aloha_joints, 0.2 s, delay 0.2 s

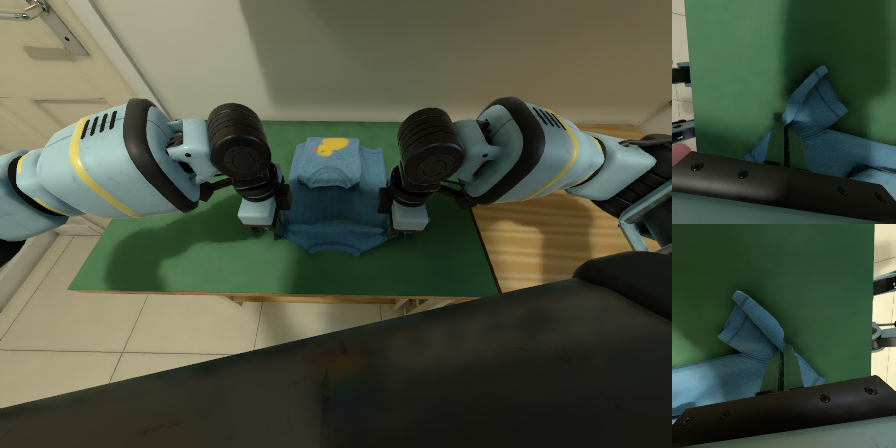R joints 106 45 -77 126 79 -97 2, 415 -175 30, 1 0 -100, -97 24 -1, 3. L joints 117 24 -89 105 83 -90 -23, 473 57 31, 1 -1 -100, 97 -24 1, 3. Torso joints 305. Base. Camera 212 -14 430, 51 -11 -85, -20 -98 0
[2.038, 0.412, -1.549, 1.833, 1.451, -1.566, -0.394, 0.03, 1.842, 0.793, -1.350, 2.200, 1.381, -1.693, 0.043, 0.03, 0.305, 0.000, 0.000, 0.000]

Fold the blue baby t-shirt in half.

[2.041, 0.420, -1.545, 1.852, 1.457, -1.572, -0.383, 0.01, 1.847, 0.793, -1.344, 2.215, 1.393, -1.702, 0.057, 0.03, 0.305, 0.000, 0.000, 0.000]
